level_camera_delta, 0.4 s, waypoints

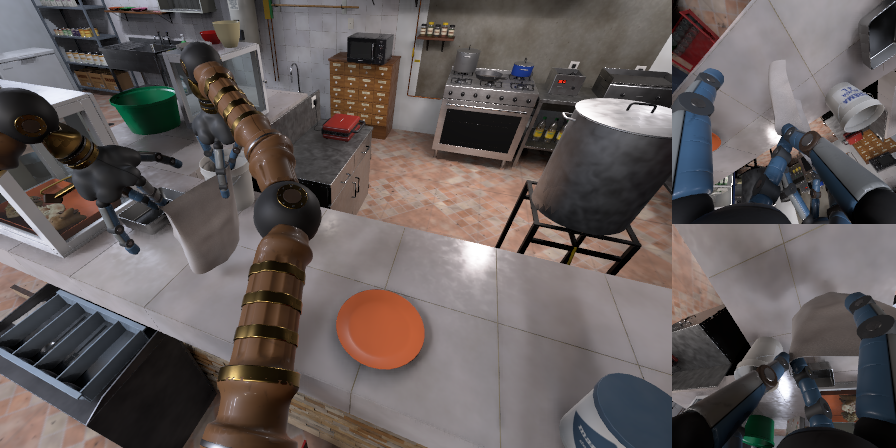R -309 424 772, -8 97 23, -99 -6 -10, 0, tips 0 0 179, 116 0 177, 13 11 180, -122 0 175. L -432 421 573, 19 89 41, -96 7 28, 0, tips 0 8 182, 115 0 177, -10 -3 180, -116 0 177. Camera 771, 0 65 76, 100 1 0

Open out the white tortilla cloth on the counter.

R500512501497526506500t500513493i500500500m487476486r494500495 L495516489497506507501t500481489m510521488
